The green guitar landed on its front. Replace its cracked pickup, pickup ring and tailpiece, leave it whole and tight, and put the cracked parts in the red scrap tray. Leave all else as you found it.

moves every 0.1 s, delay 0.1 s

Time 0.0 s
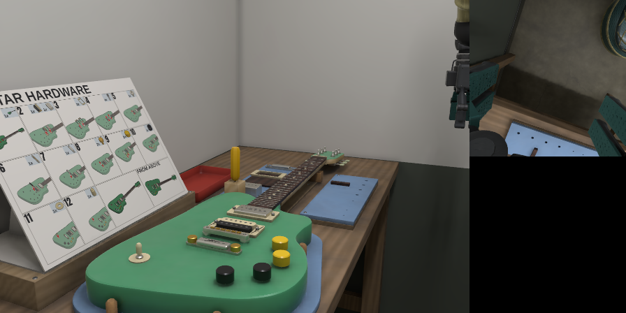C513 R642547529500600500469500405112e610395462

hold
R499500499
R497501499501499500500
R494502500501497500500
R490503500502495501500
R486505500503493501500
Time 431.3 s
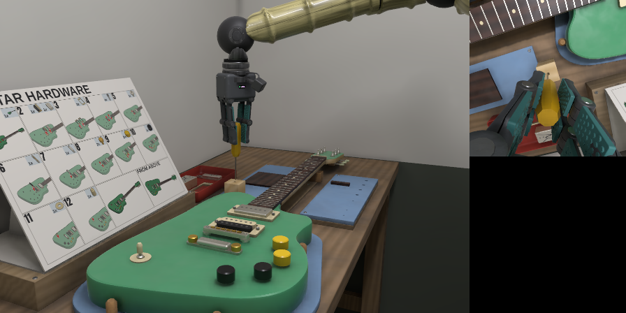C513 R501553517500600500415500448020e618465516

R500504499
hold
hold
R500508500
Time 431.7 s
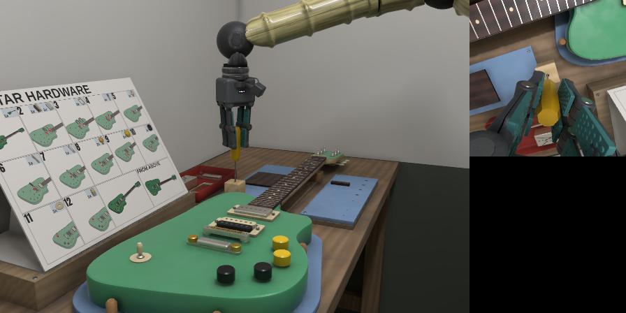C513 R501555516500600500415500448020e618465516

R501517500
R500523500e496511503
R499524500e495512503
R500520500
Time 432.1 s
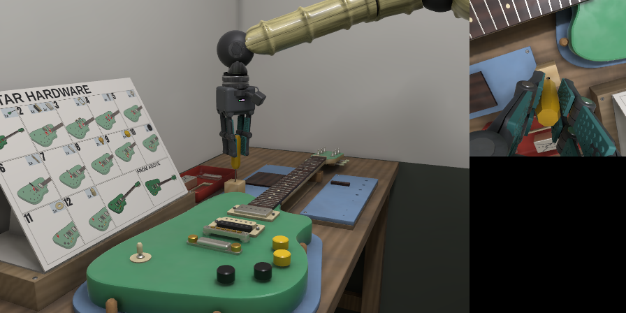C513 R501562517500600500415500448020e616469517

R500512499
R500505499
R499500499500500500520
hold
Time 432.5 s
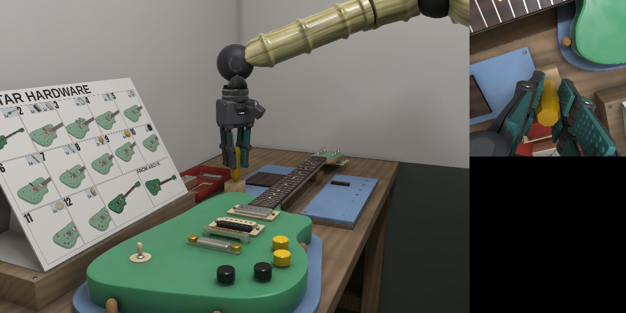C513 R501567517500600500415500448021e615470517

hold
hold
hold
hold
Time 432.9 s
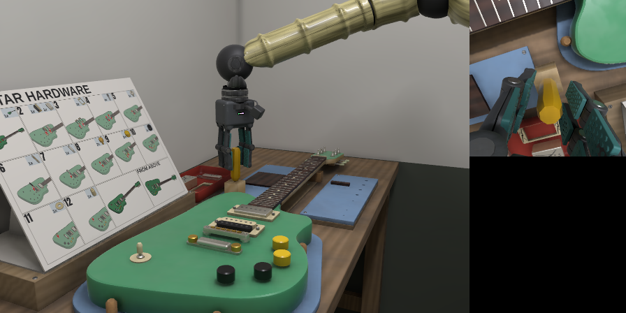C513 R501567517500600500415500448040e615470517

hold
R500489499
R500475499
R499457498e507486497
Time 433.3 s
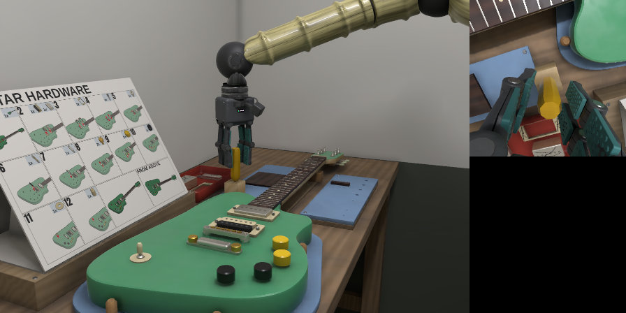C513 R501562517500600500415500448040e616468517

R500446497500500500521e509483496
R507447490e514480496
R514453482500500499540e519480497
R518461478500500499523e520483498
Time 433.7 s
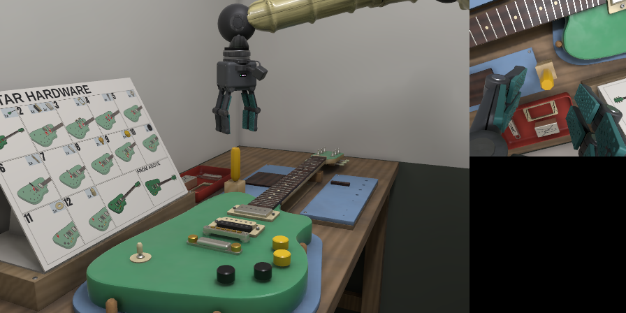C513 R505538512500600500415500448084e622460516

R517469477500500499515e518486498
R513478482
R508486488
R504494494
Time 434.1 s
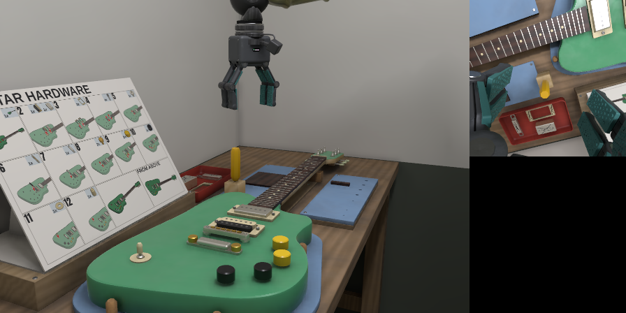C513 R510530506500600500415500448090e629455515

hold
hold
hold
hold
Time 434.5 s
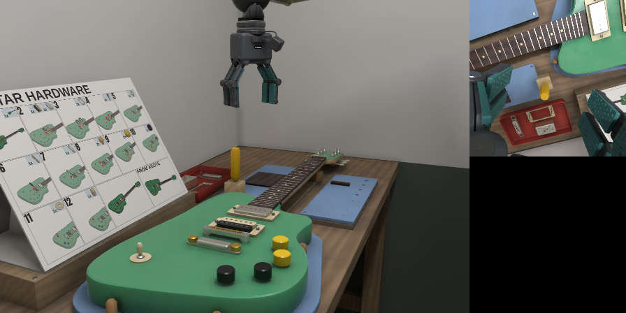C513 R510530505501600500415501448090e629455515

hold
hold
hold
hold
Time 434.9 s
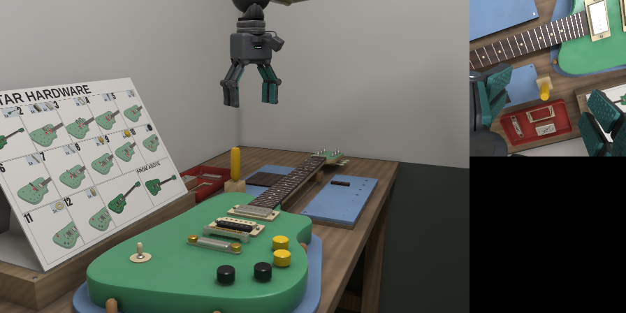C513 R510530505501600500415501448090e629455515

hold
hold
hold
hold
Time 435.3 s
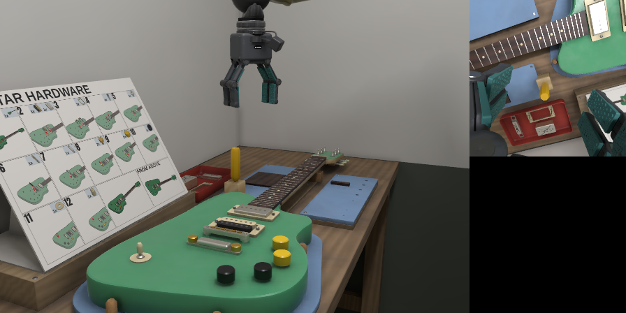C513 R510530505501600500415501448090e629455515

done
